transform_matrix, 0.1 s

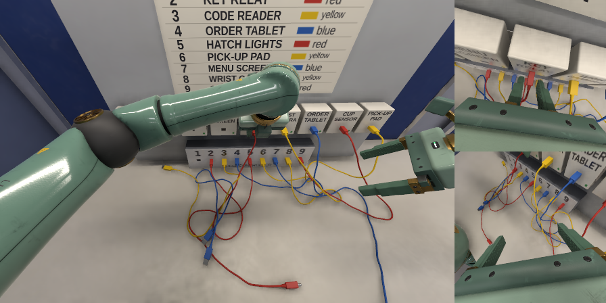R 392 -324 211, 35 54 -77, 83 -55 0, 108. L 564 -108 193, 52 -2 -85, -3 -100 0, 26. Base. Head -3 44. Camera 172 -5 499, 72 -4 -70, -5 -100 0
right matrix: 0.428 0.832 0.353 0.392 0.636 -0.555 0.536 -0.324 0.642 -0.005 -0.767 0.211; gripper: 0.108
left matrix: 0.853 -0.029 0.522 0.564 -0.024 -1.000 -0.017 -0.108 0.522 0.002 -0.853 0.193; gripper: 0.026
base: 0.000 0.000 0.000
head: -0.053 0.769

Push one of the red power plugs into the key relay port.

right matrix: 0.428 0.832 0.353 0.392 0.636 -0.555 0.536 -0.323 0.642 -0.005 -0.767 0.212
left matrix: 0.854 -0.028 0.520 0.564 -0.023 -1.000 -0.017 -0.108 0.520 0.002 -0.854 0.194
